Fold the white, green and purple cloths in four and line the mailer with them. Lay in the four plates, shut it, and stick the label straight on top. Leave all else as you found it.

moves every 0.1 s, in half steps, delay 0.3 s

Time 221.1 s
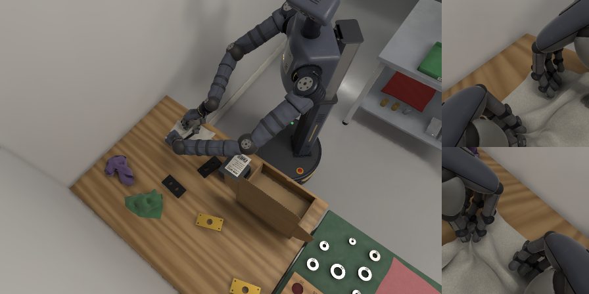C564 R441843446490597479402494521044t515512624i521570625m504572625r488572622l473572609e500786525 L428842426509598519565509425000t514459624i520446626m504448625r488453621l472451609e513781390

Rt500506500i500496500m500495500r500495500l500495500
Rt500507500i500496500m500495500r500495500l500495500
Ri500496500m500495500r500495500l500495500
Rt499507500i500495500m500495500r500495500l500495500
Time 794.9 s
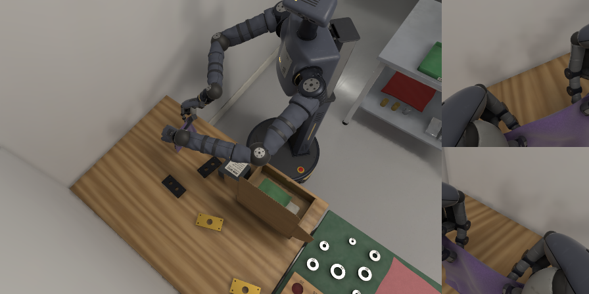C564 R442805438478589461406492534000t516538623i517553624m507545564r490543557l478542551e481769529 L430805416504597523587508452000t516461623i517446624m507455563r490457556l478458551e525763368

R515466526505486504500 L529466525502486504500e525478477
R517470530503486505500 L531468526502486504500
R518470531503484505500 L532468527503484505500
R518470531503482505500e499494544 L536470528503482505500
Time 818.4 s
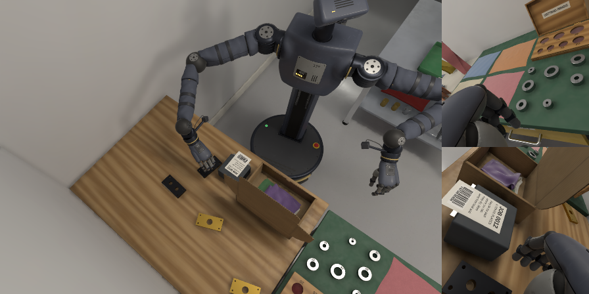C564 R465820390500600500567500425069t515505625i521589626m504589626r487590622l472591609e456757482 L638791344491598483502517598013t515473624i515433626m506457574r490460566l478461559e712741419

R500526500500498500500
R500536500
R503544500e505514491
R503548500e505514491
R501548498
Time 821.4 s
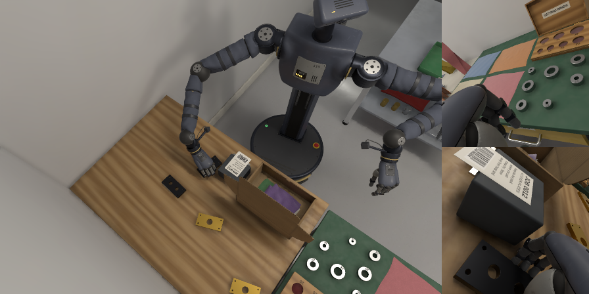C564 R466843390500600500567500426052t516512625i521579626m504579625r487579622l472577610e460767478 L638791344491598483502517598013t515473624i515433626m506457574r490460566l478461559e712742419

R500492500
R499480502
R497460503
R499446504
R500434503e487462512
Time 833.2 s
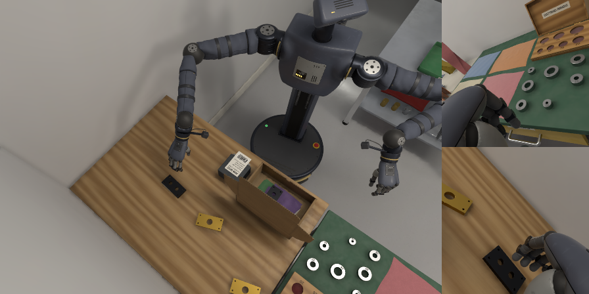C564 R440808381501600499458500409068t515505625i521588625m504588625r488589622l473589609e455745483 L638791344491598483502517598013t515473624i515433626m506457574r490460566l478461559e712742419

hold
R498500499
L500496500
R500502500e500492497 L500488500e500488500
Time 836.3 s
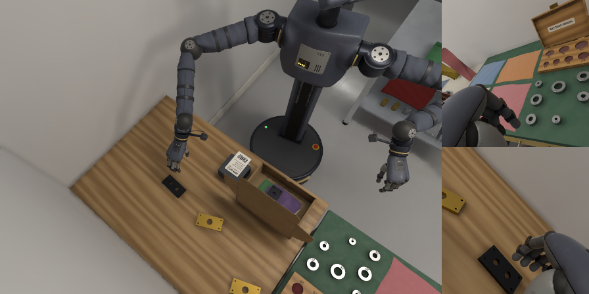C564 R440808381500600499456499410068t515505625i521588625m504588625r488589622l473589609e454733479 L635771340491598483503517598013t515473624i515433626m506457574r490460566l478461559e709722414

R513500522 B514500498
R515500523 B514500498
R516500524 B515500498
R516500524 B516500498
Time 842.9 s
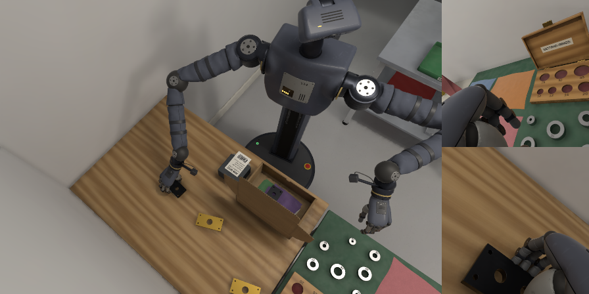C564 R425843365500600500433500426052t516513624i520580625m503580625r487580622l473578609e439750450 L612771304490598483506517598013t515473624i515433626m506457574r490460566l478461559e689722376

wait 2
R500490500
R500476500
R497456500t500532492
R497442500500498500500
R502440501500496500500e488466514
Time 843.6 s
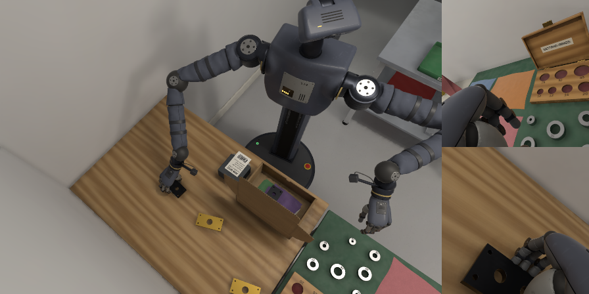C564 R425842365500600500433500426052t516513624i521580625m504580625r487580622l473575609e438749451 L612771303490598483506517598013t515473624i515433626m506457574r490460566l478461559e689722376

R506448505500494500500e490470515
R514454514500490500500e490472528
R523458525500484500500e490476536
R533460533500476500500e491474545
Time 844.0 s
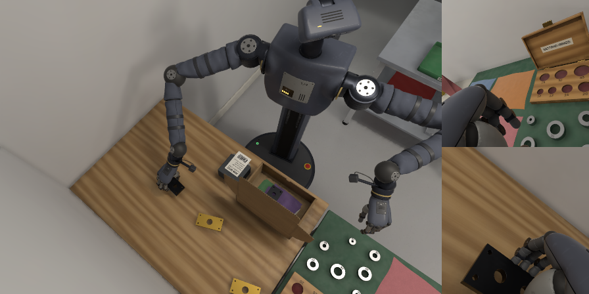C564 R425831365500600500434500425052t516513624i521580625m504580625r487580622l473575609e436742455 L612771304490598483506517598013t515473624i515433626m506457574r490460566l478461559e689722376

R539460538500470500500e493474549
R545462543500466500500e495472553
R551466545501464498500t499532493r501495499
R552470544501464498500
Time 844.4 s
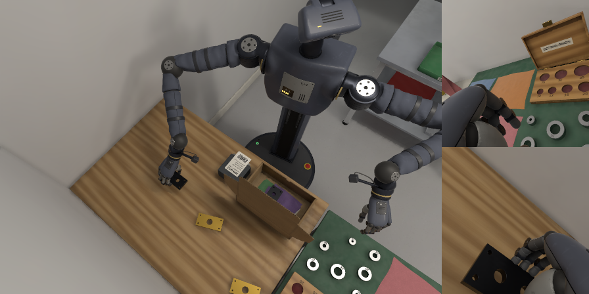C564 R430822370500600500445500416052t516513624i521580625m504580625r487580622l473575609e434736464 L612771303490598483506517598013t515473624i515433626m506457574r490460566l478461559e689722376

R552474541500464500500
R550480540500464500500
R547482534501466498500
R545486527501468498500
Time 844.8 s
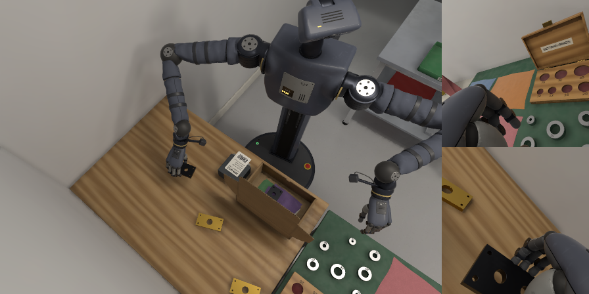C564 R441815380499600500469500405052t515512624i521579625m504580625r488580621l473575609e434732476 L612771304490598483506517598013t515473624i515433626m506457574r490460566l478461559e689722376

R546488520501468498500
R547492519500468500500
R553494518500468500500
R558492515501468498500
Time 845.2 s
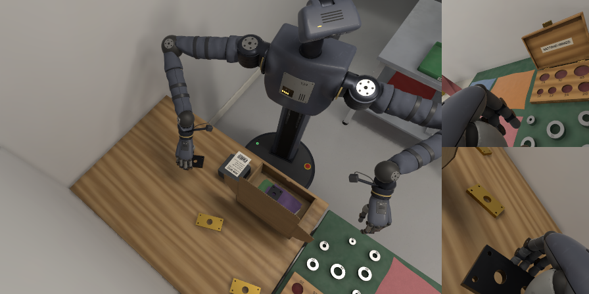C564 R451811386499600500494500400052t514512624i521579625m504580625r488580621l473575609e435730482 L612771304490598483506517598013t515473624i515433626m506457574r490460566l478461559e689722376

R559492511501468498500
R560494506500468500500t502533492r501496500
R563496503498468499500e497496476
R562496500500468500500
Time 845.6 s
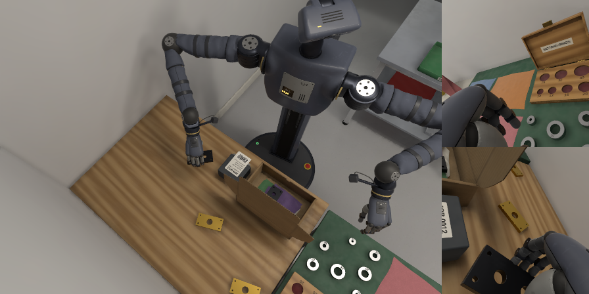C564 R463810390499600500518500402052t514512624i521579625m504580625r488580621l473575609e435729482 L612771304490598483506517598013t515473624i515433626m506457574r490460566l478461559e689722376

R562494498500470500500
R562494495501472498500
R559494492501474498500
R536496494
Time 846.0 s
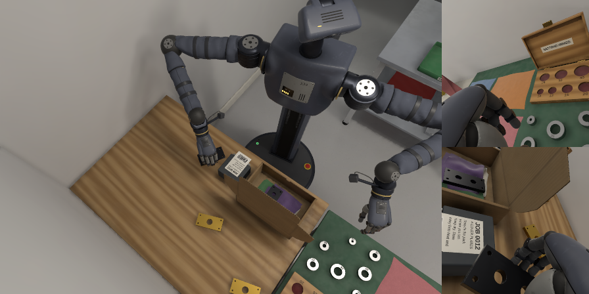C564 R476809390499600500541500409052t514512624i521579625m504580625r488580622l473575609e434729476 L612771304490598483506517598013t515473624i515433626m506457574r490460566l478461559e689722376

R513498498500496500500
hold
hold
hold
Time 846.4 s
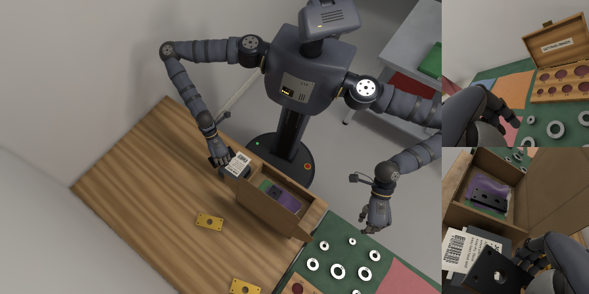C564 R486809389500600500554500416052t515512624i521579625m504580625r488580622l473575609e433729471 L612771303490598483506517598013t515473624i515433626m506457574r490460566l478461559e689722376

hold
R522498490500492500500
R544498479500482500500
R552498476500482500500t503533493m500490498r500495499e502500439
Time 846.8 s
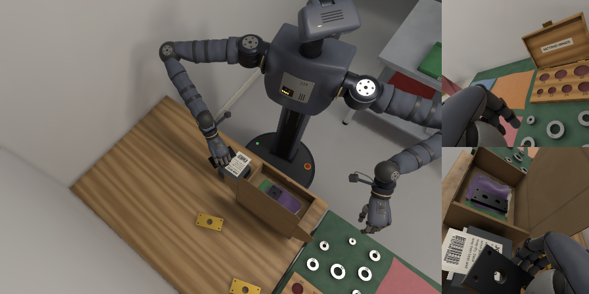C564 R486809389500600500554500416052t515512624i521579625m504580625r488580622l473575609e433729471 L612771304490598483506517598013t515473624i515433626m506457574r490460566l478461559e689722376

R550498472500484500500e504498436
R550498469498486499500
R552498466498488499500
R554498464500488500500
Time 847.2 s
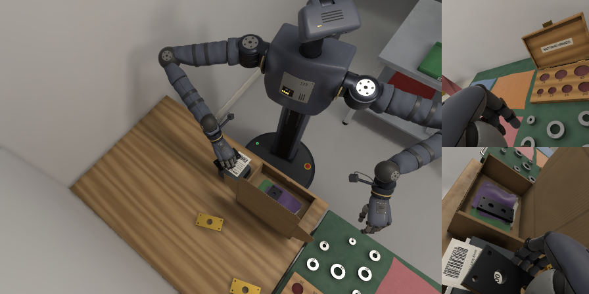C564 R494809384500600500563500422052t515512624i521579625m504580625r488580621l473575609e434729459 L612771303490598483506517598013t515473624i515433626m506457574r490460566l478461559e689722376

R554498464500488500500
R555498463500490500500
R556498461500492500500e524506431
R558498460499492502500e528504429
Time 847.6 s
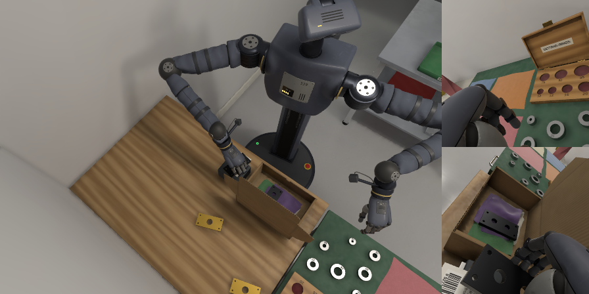C564 R505808377500600500570500429052t516512624i521579625m504580625r488579621l473575609e436731444 L612771304490598483506517598013t515473624i515433626m506457574r490460566l478461559e689722376

R558498460497492500500e533508433
R556500461498492499500e533508439
R552504463500492500500e536510442
R551506464500492500500e535508446
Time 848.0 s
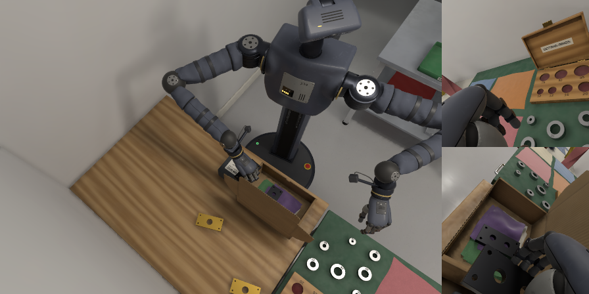C564 R517809368499600500575501434052t516512624i521579625m504580625r488579621l473575609e442733429 L612771304490598483506517598013t515473624i515433626m506457574r490460566l478461559e689722376

R550506466498492499500e537510450
R547510466497494500500e536510454
R547518466496494502500t500533492
R546534468496492502500
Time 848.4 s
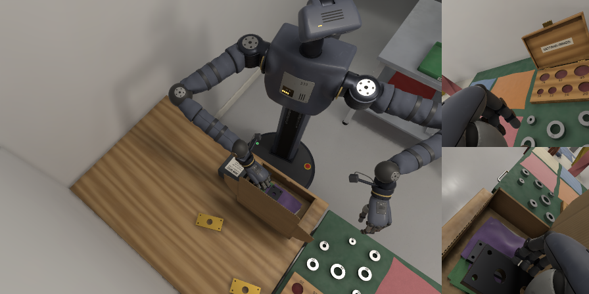C564 R529810360500600500579500438052t516512624i521579625m504580625r488579621l473575609e450735417 L612771304490598483506517598013t515473624i515433626m506457574r490460566l478461559e689722376

R542544472495492503500
R530552480
R516554487497498500500
R505558497
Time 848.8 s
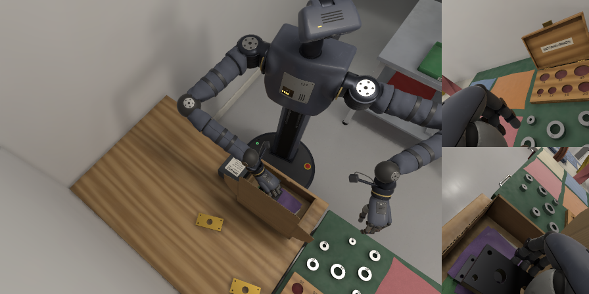C564 R539816352499600498582500443052t515512624i521579625m504580625r488579621l473575609e459740408 L612771304490598483506517598013t515473624i515433626m506457574r490460566l478461559e689722376

R499556502
R499542502
R499526502
R499512502499500502500e504502498
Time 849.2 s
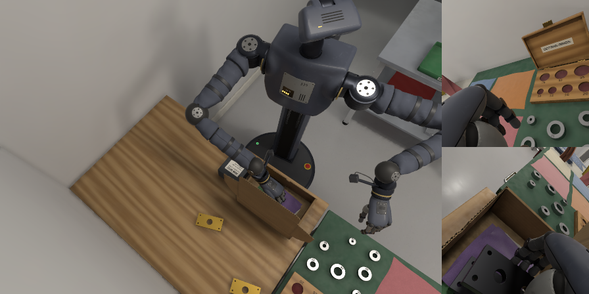C564 R542828350498600497583500444052t515512624i521579625m504580625r488580621l473575609e463748406 L612771303490598483506517598013t515473624i515433626m506457574r490460566l478461559e689722376

hold
R500498500
hold
hold
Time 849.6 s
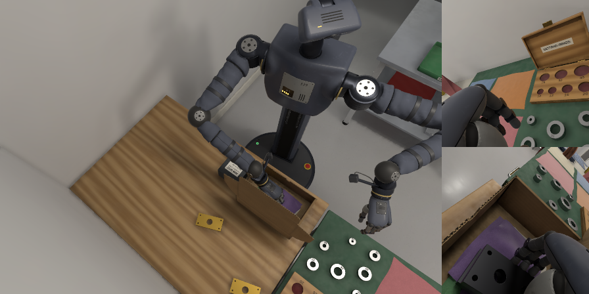C564 R542833350497600496583500444052t515512624i521579625m504580625r488580621l473575609e465750406 L612771303490598483506517598013t515473624i515433626m506457574r490460566l478461559e689722376

R500504500
R500508500
R499510502
R499510502
R500510500
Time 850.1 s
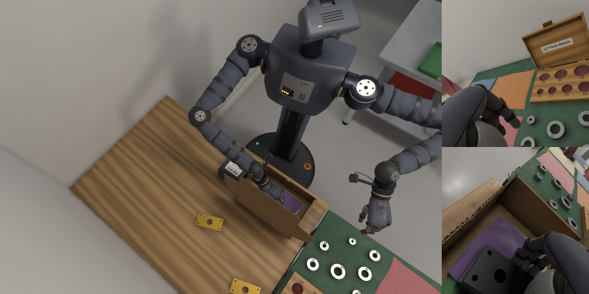C564 R542834350497600496583500444052t515512624i521579625m504580625r488580621l473575609e465751406 L612771303490598483506517598013t515473624i515433626m506457574r490460566l478461559e689722376

R500510500
R500512500
R500498500
hold
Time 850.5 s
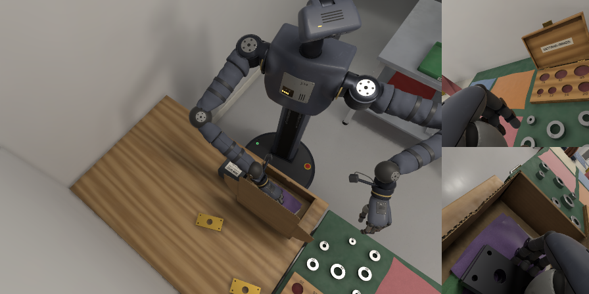C564 R542837350497600496583500444052t515512624i521579625m504580625r488579621l473575609e465752406 L612771304490598483506517598013t515473624i515433626m506457574r490460566l478461559e689722376

hold
hold
hold
hold
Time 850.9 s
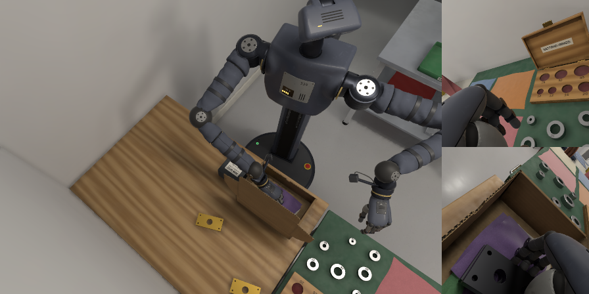C564 R542837350497600496583500444052t515512624i521579625m504580625r488579621l473575609e465752406 L612771303490598483506517598013t515473624i515433626m506457574r490460566l478461559e689722376

R500500500t500530494i500484498m500491499r500496500
Rt500514499i500493500m500496500r500498500
Rt500499500i500501500m500501500r500501500
Rt500498500i500501500m500501500r500502500l500502500
Rt500498500i500503500m500503500r500503500l500504500
Rt500497500i500504500m500504500r500504500l500505500
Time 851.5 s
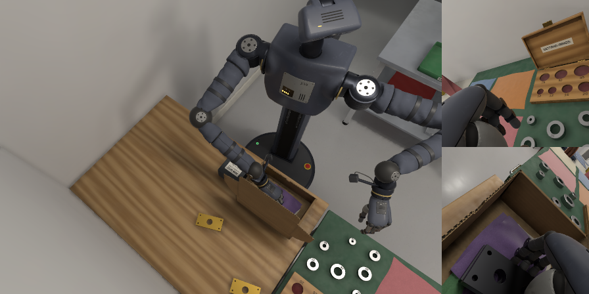C564 R542837350497600496583500444053t515512624i521580626m504580625r488580621l473575609e465752406 L612771304490598483506517598013t515473624i515433626m506457574r490460566l478461559e689722376

Rt500491500i500509500m500509500r500509500l500513500
Rt500493500l501511500
hold
Rt499500500l500504499
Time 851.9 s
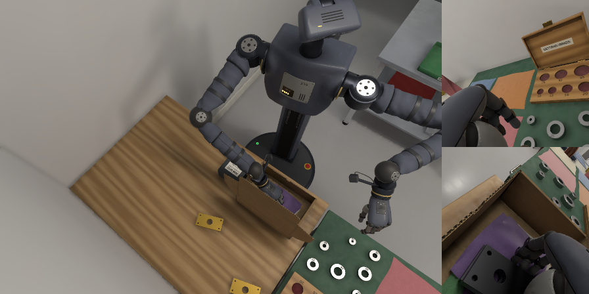C564 R542837350497600496583500444061t515508624i521584626m504584625r488584621l472580609e465752406 L612771304490598483506517598013t515473624i515433626m506457574r490460566l478461559e689722376

Rt500501500
Rt500501500
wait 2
R500490500
R500478500
R497458500
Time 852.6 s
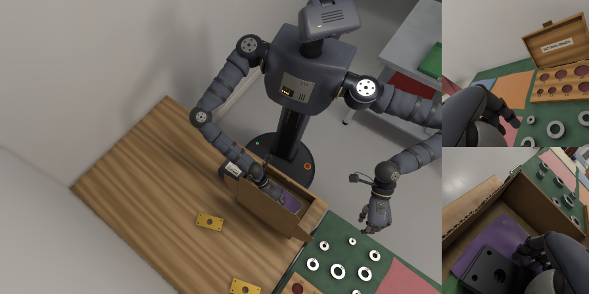C564 R542837350497600496583500444073t515503624i521590626m504590625r488591621l473591608e465752406 L612771304490598483506517598013t515473624i515433626m506457574r490460566l478461559e689722376

R497442503
R493434505
R491432508501502498500
R480432514503508497500e469454515
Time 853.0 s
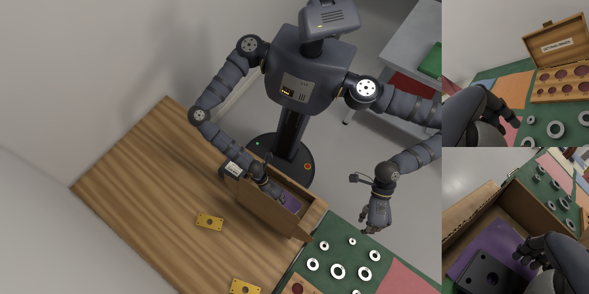C564 R541828350497600496583500444073t515503624i521590626m504590625r488591621l473591608e463747407 L612771303490598483506517598013t515473624i515433626m506457574r490460566l478461559e689722376

R471432522505510497500e460452526
R461446527505510497500
R456462531505512497500
R454478532503510497500
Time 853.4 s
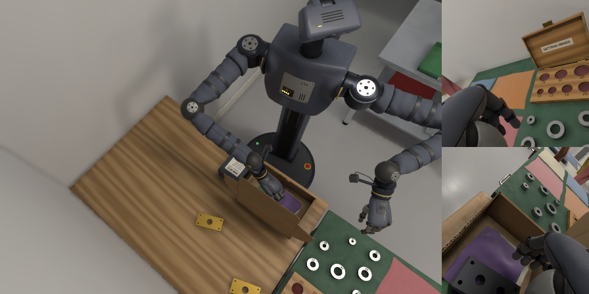C564 R537813353499600498580500440073t515503624i521591626m504590625r488591621l473591608e456738410 L612771303490598483506517598013t515473624i515433626m506457574r490460566l478461559e689722376

R452488532500508500500
R448494534502508501500
R445496537502508501500
R440498541500508500500e461482564
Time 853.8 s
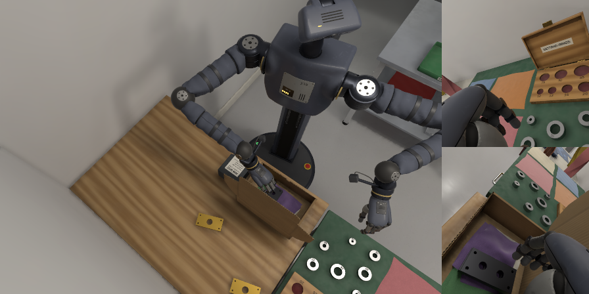C564 R528808360501600499575499434073t515503624i521591626m504590625r488591621l473591608e447735420 L612771304490598483506517598013t515473624i515433626m506457574r490460566l478461559e689722376

R434500544500506500500e463484571
R434498544500506500500e468484572
R436496545501508498500
R437496544503508500500
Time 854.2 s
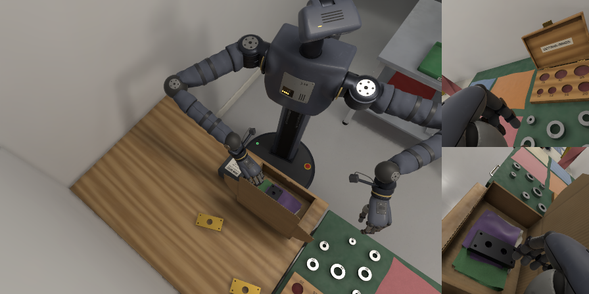C564 R515807369500600499571499430073t515503624i521591626m504590625r488591621l473591608e440732434 L612771303490598483506517598013t515473624i515433626m506457574r490460566l478461559e689722376

R438498542502508501500
R440498541500508500500
R444496539500508500500
R445498534502510501500
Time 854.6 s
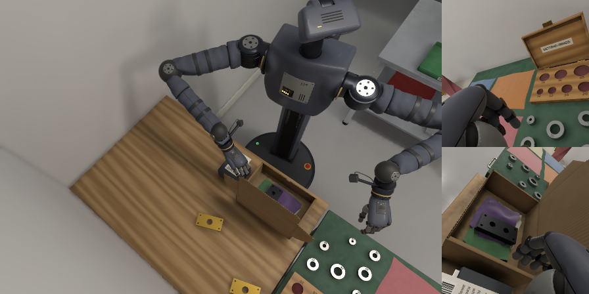C564 R501806378500600500567499426073t515503624i521591626m504590625r488591621l473591608e435730451 L612771304490598483506517598013t515473624i515433626m506457574r490460566l478461559e689722376

R446502530502512501500
R444502523500514500500
R445502516500514500500e502492544
R464502506502510501500
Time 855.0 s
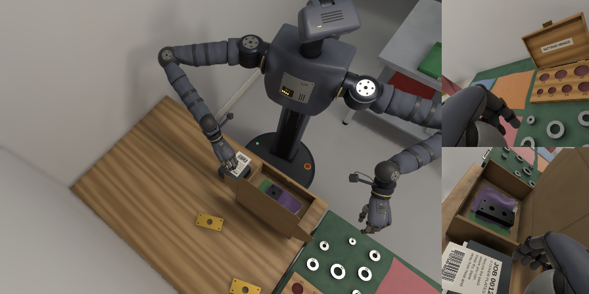C564 R489806386500600500561499421073t515503624i521591626m504590625r488591621l473591608e433728466 L612771304490598483506517598013t515473624i515433626m506457574r490460566l478461559e689722376

hold
R498502499500500500500
hold
hold
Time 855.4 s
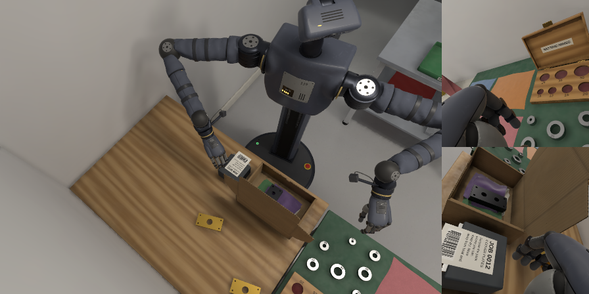C564 R481806388500600500555500417073t515503624i521591626m504590625r488591621l473591608e433727472 L612771304490598483506517598013t515473624i515433626m506457574r490460566l478461559e689722376

R467502499500510500500
R434504494500520500500
R422506487500524500500
R423508480500526500500
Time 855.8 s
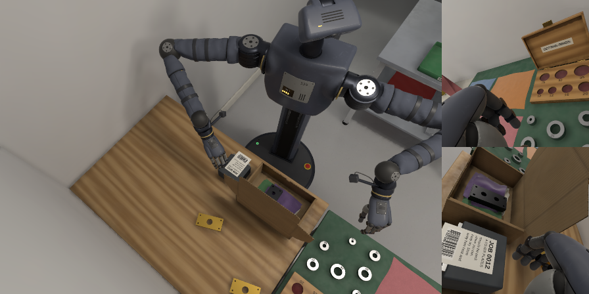C564 R479807388500600500553500415073t515503624i521591626m504590625r488591621l473591608e434727474 L612771304490598483506517598013t515473624i515433626m506457574r490460566l478461559e689722376

R426510469500526500500
R433512465500526500500
R447512458500526500500
R458512454500524500500e497500463
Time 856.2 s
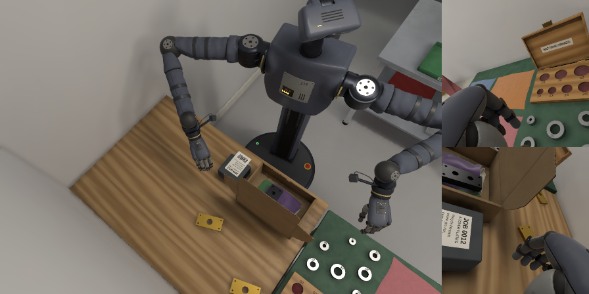C564 R462808384500600500536499407073t515503624i521591626m504590625r488591621l473591608e434728476 L612771304490598483506517598013t515473624i515433626m506457574r490460566l478461559e689722376

R467514446499524502500e498500446
R475514437500524503500e501508440
R481516429502524501500e503512434
R487520426500524500500
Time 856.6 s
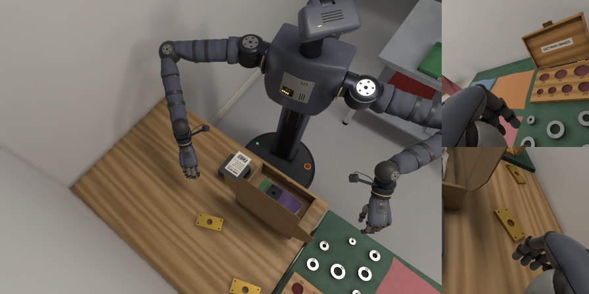C564 R452811374501600500518499402073t515503624i521591626m504590625r488591621l473591608e433728468 L612771304490598483506517598013t515473624i515433626m506457574r490460566l478461559e689722376

R494520424499524502500
R499520426499522502500
R503520432499520502500
R509520437499518502500
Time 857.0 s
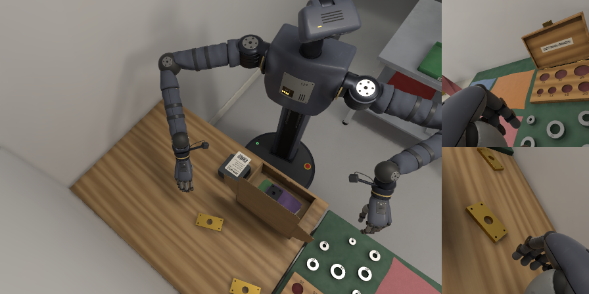C564 R449815358501600500501500400073t515503624i521591626m504590625r488591621l473591608e434732453 L612771304490598483506517598013t515473624i515433626m506457574r490460566l478461559e689722376

R515522445499514502500
R521522447499512502500
R527522447500512500500
R532522446500510500500e531520442
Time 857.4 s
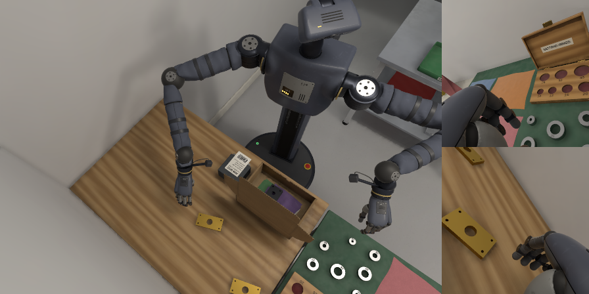C564 R450820344500600500487500401073t515503624i521591626m504590625r488591621l473591608e438737439 L612771304490598483506517598013t515473624i515433626m506457574r490460566l478461559e689722376

R537524447499508502500e534518445
R538522449499508502500
R544522451500508500500
R547522456
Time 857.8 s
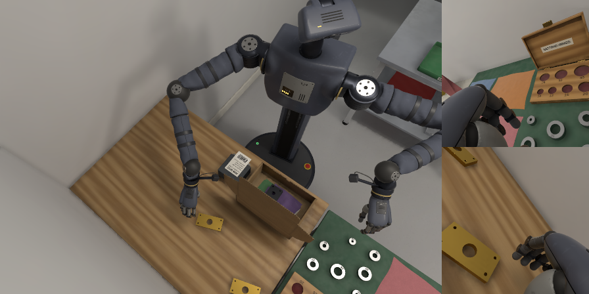C564 R457825333500600500480500402073t515503624i521591626m504590625r488591621l473591608e445742427 L612771304490598483506517598013t515473624i515433626m506457574r490460566l478461559e689722376

R538516467499502502500
R524510481
R511504491
hold
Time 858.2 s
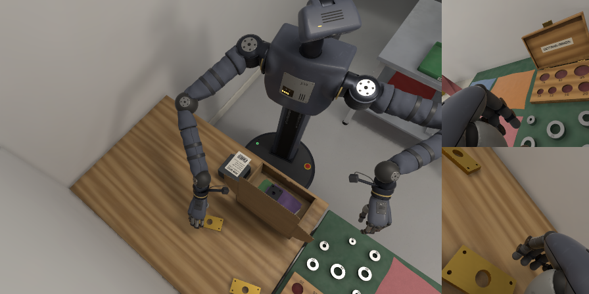C564 R466830323500600500476500403073t515503624i521591626m504590625r488591621l473591608e453747417 L612771303490598483506517598013t515473624i515433626m506457574r490460566l478461559e689722376

R500500500
hold
hold
R502506501
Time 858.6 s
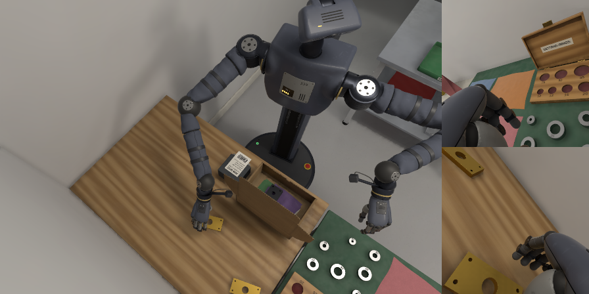C564 R467830322500600500476500403073t515503624i521591626m504590625r488591621l473591608e454748416 L612771304490598483506517598013t515473624i515433626m506457574r490460566l478461559e689722376

R502512501
R503526500
R504538498
R506544500e518522491
R503542500e518520491
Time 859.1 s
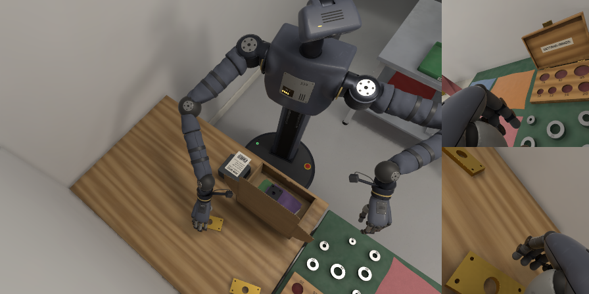C564 R468833322500600500476500403073t515503624i521591626m504590625r488591621l473591608e455750416 L612771304490598483506517598013t515473624i515433626m506457574r490460566l478461559e689722376

R503532500e514516496
R502518501498502499500e507510498
R500508503e502506501
R499502502500500500500
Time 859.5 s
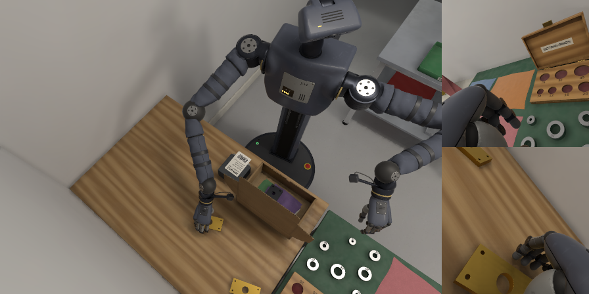C564 R469842322500600500476500403073t515503624i521591626m504590625r488591621l473591608e459754414 L612771303490598483506517598013t515473624i515433626m506457574r490460566l478461559e689722376

hold
R501498498
Rt500504500i500497500m500496500r500496500l500495501
Rt500505500i500496500m500495500r500495500l500495501
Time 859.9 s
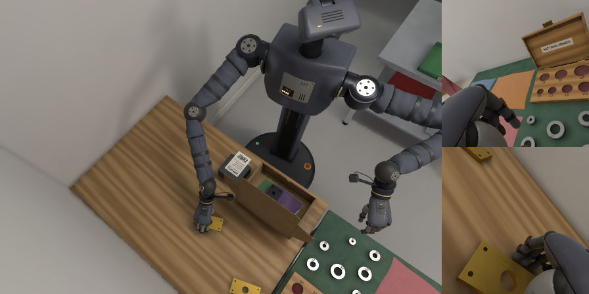C564 R468843322500600500476500403073t515503624i521591626m504590625r488591621l473591608e459755414 L612771304490598483506517598013t515473624i515433626m506457574r490460566l478461559e689722376

Ri500496500m500495500r500495500l500496500
Rt500504500i500496500m500495500r500495500l499501499
Rt500504500i500496500m500495500r500495500l499503498
Rt500504500i500496500m500495500r500495500
